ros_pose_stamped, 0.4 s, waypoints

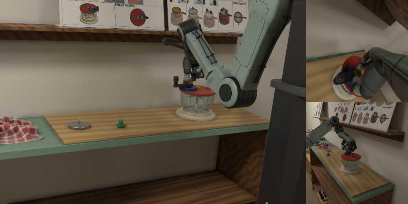R 589 -55 971, 1 0 -100, 60 -80 0, 11, tips 22 35 128, 24 76 130, 8 54 76, -13 50 68. Camera -775 794 1303, 86 -43 -25, -43 -90 7
pose: {position: {x: 0.5893, y: -0.0551, z: 0.9710}, orientation: {x: 0.949, y: 0.315, z: 0.003, w: 0.000}}
gripper: {position: 0.0106}
thumb: {thumb_x: 0.0216, thumb_y: 0.0351, thumb_z: 0.1285}
index: {index_x: 0.0238, index_y: 0.0761, index_z: 0.1302}
middle: {middle_x: 0.0084, middle_y: 0.0536, middle_z: 0.0760}
ring: {ring_x: -0.0132, ring_y: 0.0502, ring_z: 0.0683}

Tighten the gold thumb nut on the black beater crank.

pose: {position: {x: 0.5902, y: -0.0562, z: 0.9703}, orientation: {x: 0.909, y: 0.416, z: -0.001, w: 0.002}}
gripper: {position: 0.0115}
thumb: {thumb_x: 0.0221, thumb_y: 0.0346, thumb_z: 0.1285}
index: {index_x: 0.0239, index_y: 0.0771, index_z: 0.1303}
middle: {middle_x: 0.0084, middle_y: 0.0532, middle_z: 0.0775}
ring: {ring_x: -0.0137, ring_y: 0.0496, ring_z: 0.0697}
